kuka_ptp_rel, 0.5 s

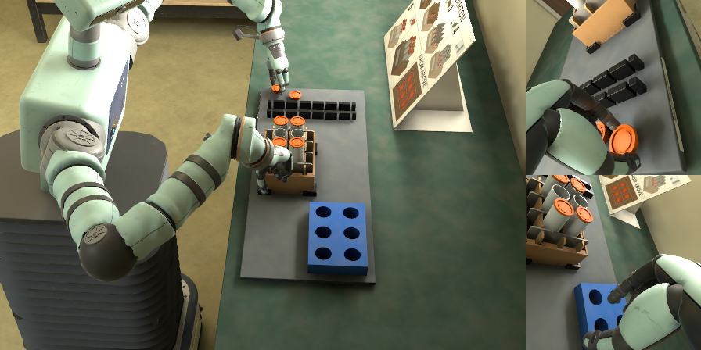R joints 78 87 -43 120 120 -77 33, 483 -213 174, 0 -1 -100, 71 70 0, 23, tips 13 15 105, 12 64 105, 5 37 62. L joints 49 96 -45 116 128 -51 -22, 461 295 33, 1 -2 -100, -50 87 -2, 17, tips 13 -19 104, 13 -59 105, 5 -37 59. Torso joints 172. Base. Camera 544 -1227 1146, -6 73 -68, 100 7 -2

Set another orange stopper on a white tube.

R: PTP_REL {A1 0.02, A2 -0.11, A3 -0.05, A4 -0.12, A5 -0.03, A6 -0.05, A7 -0.02}
R: GRIP(23.1)
L: PTP_REL {A1 14.66, A2 -4.57, A3 0.54, A4 5.66, A5 -7.20, A6 -9.50, A7 28.11}
L: GRIP(1.7)
L: SET_middle({middle_x 0.1, middle_y -0.1, middle_z -3.1})
